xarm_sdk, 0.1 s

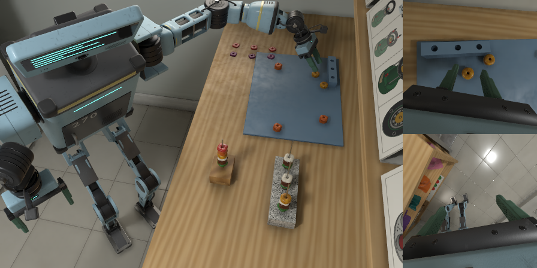R 432 -291 242, 0 0 -100, 0 -100 0, 110. L 374 849 66, 53 23 -82, 40 -92 0, 48. Base. Camera 1048 -246 1055, -53 38 -76, 62 78 -4
right.set_servo_cartesian([431.6, -290.7, 242.3, 180.0, 0.0, 0.0])
right.set_gripper_position(850)
left.set_servo_cartesian([374.2, 848.7, 66.0, 179.9, -35.0, 23.6])
left.set_gripper_position(372)
base.move(0.0, 0.0, 0.0)

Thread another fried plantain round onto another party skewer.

right.set_servo_cartesian([431.4, -290.9, 242.6, 180.0, -0.1, 0.0])
left.set_servo_cartesian([375.5, 848.3, 60.8, 179.9, -35.0, 23.6])
base.move(-0.1, 0.1, 0.0)
